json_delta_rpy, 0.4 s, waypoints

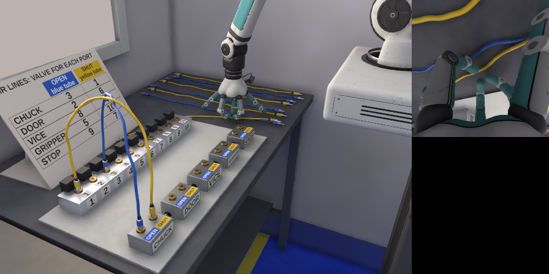R 548 -210 874, 0 1 -100, -30 95 1, 22, tips 0 -19 132, 113 -37 129, 11 15 133, -11 15 133, -113 -36 129. Base. Camera 54 900 1442, 42 -77 -47, -88 -47 -1

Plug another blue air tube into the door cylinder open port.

{"arm": {"position": {"x": -1.6, "y": 1.9, "z": -17.2}, "rotation": {"roll": 0.0, "pitch": -0.1, "yaw": 0.0}, "thumb": {"thumb_x": 0.0, "thumb_y": 0.1, "thumb_z": 0.0}, "index": {"index_x": 0.3, "index_y": -0.4, "index_z": -0.2}, "middle": {"middle_x": 0.0, "middle_y": -0.1, "middle_z": 0.1}, "ring": {"ring_x": -0.4, "ring_y": 1.0, "ring_z": -0.3}, "little": {"little_x": 0.1, "little_y": 0.0, "little_z": 0.1}}, "base": {"forward": 0.0, "left": 0.5, "turn_left": 0.0}}
